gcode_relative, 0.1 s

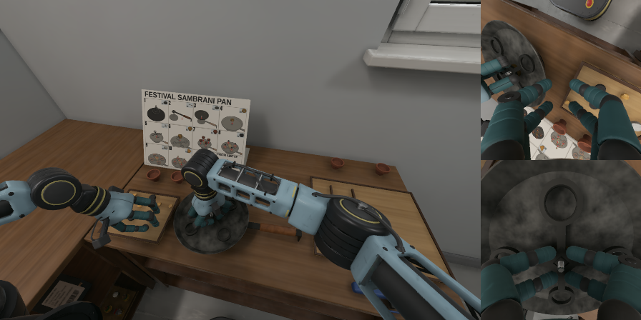R 392 162 53, 0 -1 -100, 74 -67 0, 11, tips 19 -13 109, 19 14 109, -19 13 109, -19 -11 109. L 324 314 106, 26 -38 -89, -31 84 -45, 23, tips 19 19 131, 19 -20 131, -19 -19 131, -19 20 131. Base. Head 12 45. Camera 132 20 585, 69 15 -71, 21 -98 0

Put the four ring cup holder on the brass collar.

T1 G91 G1 X0.0 Y0.0 Z0.0 A0.0 B0.0 C0.0 S12.1
T1 M100 (thumb) 0.0 -3.0 1.0
T1 M100 (index) 0.0 4.0 1.0
T1 M100 (middle) 0.0 4.0 1.0
T1 M100 (ring) 0.0 -3.0 1.0
T2 G91 G1 X0.0 Y0.0 Z0.0 A0.0 B0.0 C0.0 S23.3
